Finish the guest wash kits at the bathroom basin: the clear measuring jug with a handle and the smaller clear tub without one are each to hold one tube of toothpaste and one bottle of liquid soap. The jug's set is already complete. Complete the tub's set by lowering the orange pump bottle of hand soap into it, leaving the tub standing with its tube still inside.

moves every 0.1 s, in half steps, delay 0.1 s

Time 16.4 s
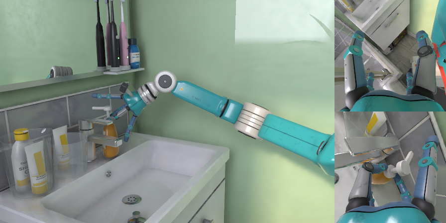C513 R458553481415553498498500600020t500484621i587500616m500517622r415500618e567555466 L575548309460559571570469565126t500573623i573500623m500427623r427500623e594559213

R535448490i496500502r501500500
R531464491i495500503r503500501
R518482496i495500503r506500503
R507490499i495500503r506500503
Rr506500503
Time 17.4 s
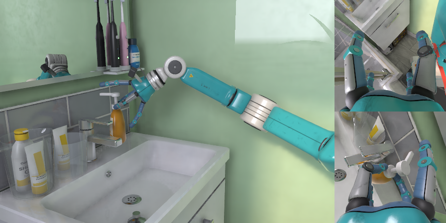C513 R465542479415553498498500600020t500484621i578500621m500517622r423500621e573549468 L575547309460559571570469565126t500573623i573500623m500427623r427500623e594558212

R506446500e499458496 L506450500e510456501
R503444500e494458494 L503448500e509454503
R501448499e497456494 L500450500e510456501
R503454500e500458497 L501456499e511460500
R501456499e500458497 L501458499e511460500
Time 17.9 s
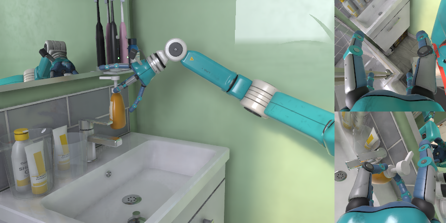C513 R466529480415552498498501600020t500484621i578500621m500517622r424500621e572537467 L576535310460558571570470565126t500573623i573500623m500427623r427500623e597546213

R501458499e501460499 L503460500e508462500
R501458499e500462497 L503460500e508464500
R501458501e500462497 L500460500e507464501
R501458501e501460499 L500462500e508464500
R501468499e506460503 L501470499e511468497
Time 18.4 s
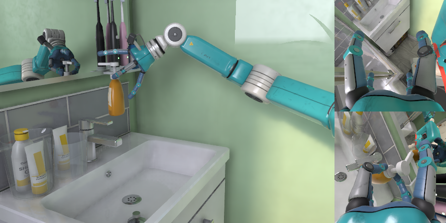C513 R465519480415553498498501600020t500484621i578500621m500517622r424500621e572526466 L575524309460558571570470565126t500573623i573500623m500427623r427500623e600536213

R500484497e504476501 L501484499500500497500e510480499
Le501498499
L500496500500500500500
hold
hold
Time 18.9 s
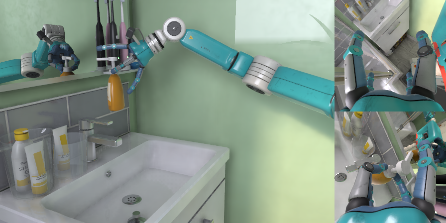C513 R465516479415553498498501600020t500484621i578500621m500517622r424500621e573521467 L575521309461559571569469565126t500573623i573500623m500427623r427500623e601532213

R494490489503502500500
R483492472503506500500
R471490455500512500500
R461490445500516500500
R451490432501520501500
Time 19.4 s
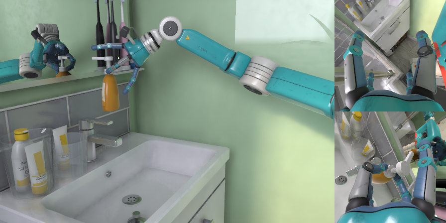C513 R461515474415553503503500600020t500484621i578500621m500517622r424500621e569522464 L575521309460559571570469565126t500573623i573500623m500427623r427500623e601532213

R447494425501522501500
R444498423501524501500
R443500427501526501500
R449504444501520501500
R456508462500512500500
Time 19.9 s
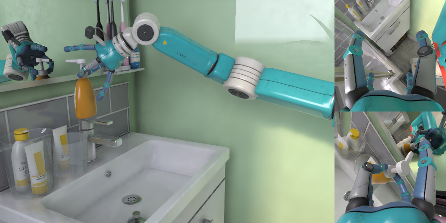C513 R446516455418553521524499597020t500484621i578500621m500517622r424500621e554521448 L575521309460559571570469565126t500573623i573500623m500427623r427500623e601531213

R469508483500506500500
R480506494
R492502500
hold
L503498500
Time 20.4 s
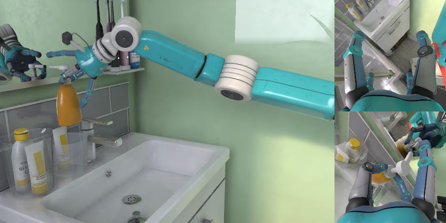C513 R437520450419553526530499595020t500484621i578500621m500517622r424500621e547519435 L575521309460559571570469565126t500573623i573500623m500427623r427500623e601531213

hold
hold
hold
hold
R504494501
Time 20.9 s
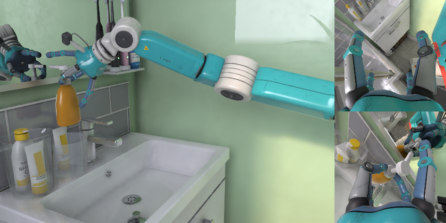C513 R437520450419553526530499595020t500484621i578500621m500517622r424500621e547519435 L575521309460559571570469565126t500573623i573500623m500427623r427500623e601531213

hold
hold
hold
R503508500499502501500
R503526500499502504500
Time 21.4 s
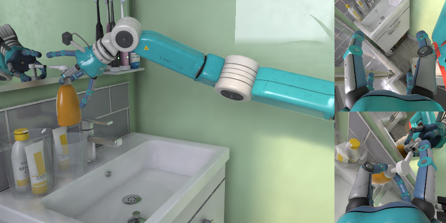C513 R437520450419553526530499595020t500484621i578500621m500517622r424500621e547519435 L575521309460559571570469565126t500573623i573500623m500427623r427500623e601531213

R503540500
R501548499500500503500
R503554497
R504562499
R506564500
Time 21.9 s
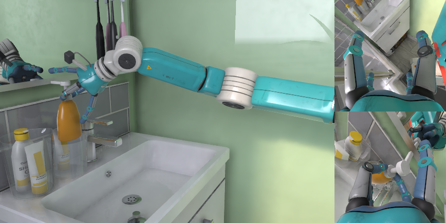C513 R437532450418551526531500595020t500484621i578500621m500517622r424500621e549527442 L575521309460559571570469565126t500573623i573500623m500427623r427500623e601531213

R506564500
R506556500
R503548500499498499500
R501536501
R500526500
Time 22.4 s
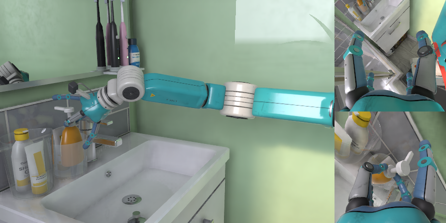C513 R437549450418552526530500595020t500484621i578500621m500517622r424500621e551536446 L575521309460559571570469565126t500573623i573500623m500427623r427500623e601531213

R500516500
R501508501
hold
hold
hold
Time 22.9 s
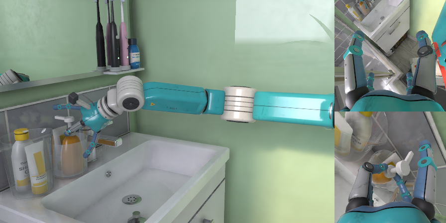C513 R437555450418552525530500595020t500484621i578500621m500517622r424500621e551538446 L575521309460559571570469565126t500573623i573500623m500427623r427500623e601531213

R503496500
R503498500
R503500500
R503500500
R503502500
R501494499
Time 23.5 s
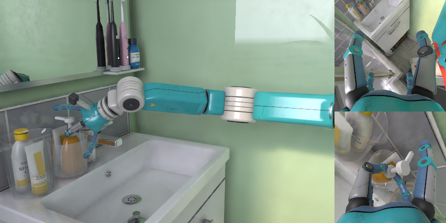C513 R437555450418552525530500595020t500484621i578500621m500517622r424500621e551538446 L575521309460559571570469565126t500573623i573500623m500427623r427500623e601531213

R501494499
hold
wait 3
Rt500512493m500480489
Rt500499500m500499500
Rt500499500m500501500
